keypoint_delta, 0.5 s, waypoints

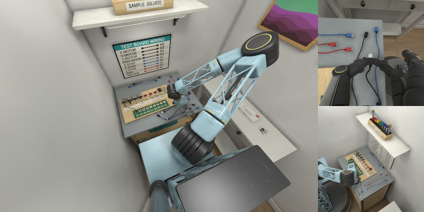R 234 813 522, 49 86 12, 30 -4 -95, 8, tips 0 -18 175, 30 94 176, 0 14 178, -30 95 176. Base. Camera 900, 0 84 54, 100 0 0

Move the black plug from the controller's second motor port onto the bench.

R528546510498502495493503511t500513495i500501500m500480491r500500500 B500500500
